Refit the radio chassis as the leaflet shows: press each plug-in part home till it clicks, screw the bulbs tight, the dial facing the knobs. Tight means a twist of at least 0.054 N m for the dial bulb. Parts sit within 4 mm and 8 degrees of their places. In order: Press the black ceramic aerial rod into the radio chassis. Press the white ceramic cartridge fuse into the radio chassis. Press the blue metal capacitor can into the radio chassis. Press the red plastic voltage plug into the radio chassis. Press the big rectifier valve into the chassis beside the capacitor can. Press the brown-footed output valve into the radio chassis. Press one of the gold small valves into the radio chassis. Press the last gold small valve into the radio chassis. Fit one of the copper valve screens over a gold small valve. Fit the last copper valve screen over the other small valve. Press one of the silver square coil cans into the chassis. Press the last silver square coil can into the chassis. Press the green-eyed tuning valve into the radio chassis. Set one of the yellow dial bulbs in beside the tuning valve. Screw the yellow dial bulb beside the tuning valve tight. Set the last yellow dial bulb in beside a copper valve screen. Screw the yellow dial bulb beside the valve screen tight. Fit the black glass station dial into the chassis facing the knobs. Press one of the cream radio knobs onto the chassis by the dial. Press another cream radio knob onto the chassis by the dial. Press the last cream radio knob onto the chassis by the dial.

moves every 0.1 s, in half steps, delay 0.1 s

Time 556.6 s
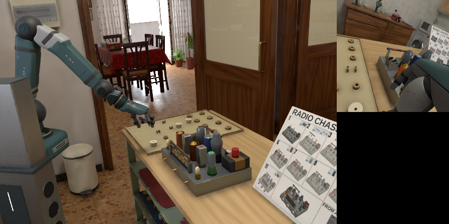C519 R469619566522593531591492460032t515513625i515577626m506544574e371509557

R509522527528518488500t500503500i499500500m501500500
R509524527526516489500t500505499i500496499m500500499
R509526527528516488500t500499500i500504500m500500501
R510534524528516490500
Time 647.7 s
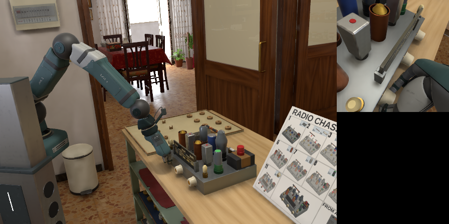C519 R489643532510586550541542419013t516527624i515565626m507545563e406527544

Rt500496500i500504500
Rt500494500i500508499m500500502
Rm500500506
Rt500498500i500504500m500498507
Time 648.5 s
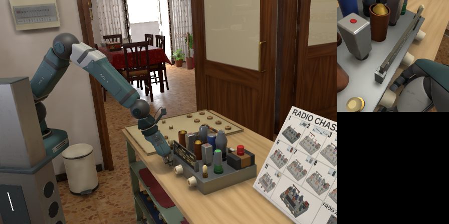C519 R489643532510586550541542419023t515521624i515574625m506543573e406527544

hold
Rm500500501
R497498497
R491496495501502502500
R481496491500504500500
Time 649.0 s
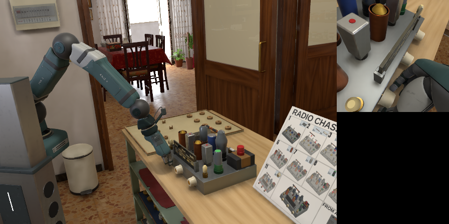C519 R489643531510586550541543419022t515521624i515573625m506543574e405526544

R473496487500504500500
R468488490499502498500
R468474496498500496500
R474462505497498493500
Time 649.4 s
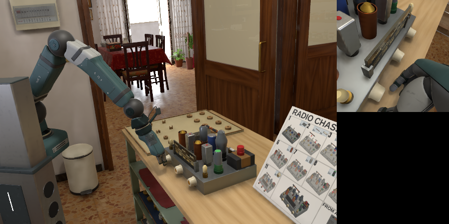C519 R482640530513586550540541418022t515521624i515573625m506543574e400522544

R482452510494494492500
R488450514495492493500
R490450517495492493500
R493462514497494493500
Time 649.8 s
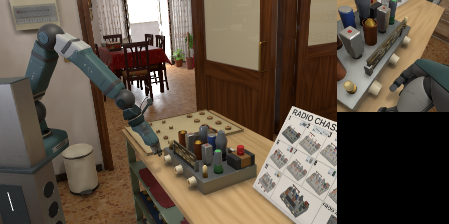C519 R479629532516587547546536419022t515521624i515573625m506543574e391516547

R497482508498496496500
hold
hold
hold
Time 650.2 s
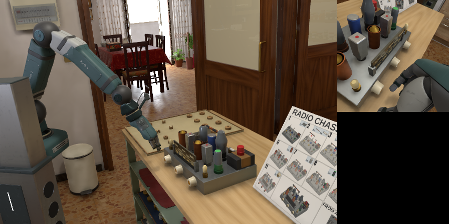C519 R479627533516587547548534419022t515521624i515573625m506543574e389515548

R496478506498498496500t500488500i500512500
R492458512497494493500t500476500i500524500
R489450515494492492500t500472500i500527499
R490452517494492492500t500480499
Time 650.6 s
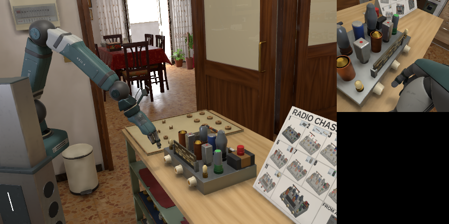C519 R477620535519587545553530420055t515499625i515596626m506543574e382512550

R492452516494492492500t500488498i500510498
R491452515494492492500
R490456513494494492500
R494462511497494493500
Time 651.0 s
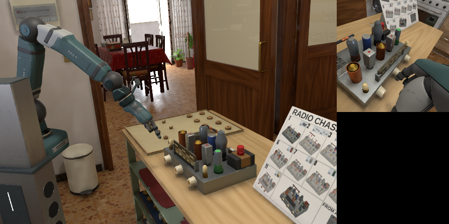C519 R476610538522588543559523422071t515488623i515606624m506543574e373509553

R496472510498496496500
R497480508498496496500
R498490505
hold
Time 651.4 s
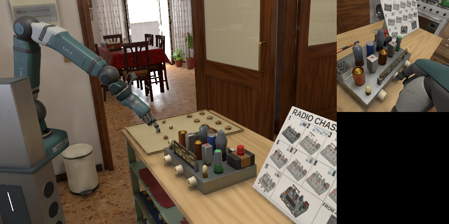C519 R475605539524588542561520424072t515488623i515606624m506543574e369508554

hold
hold
hold
hold
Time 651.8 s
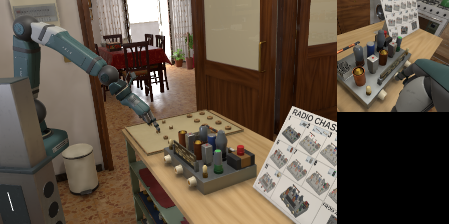C519 R475605539524588542561520424072t515488623i515606624m506543574e369508554

hold
hold
hold
hold
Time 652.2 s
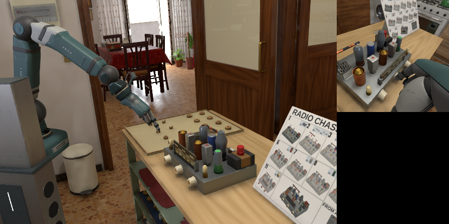C519 R475605539524588542561520424072t515488623i515606624m506543574e369508554

done
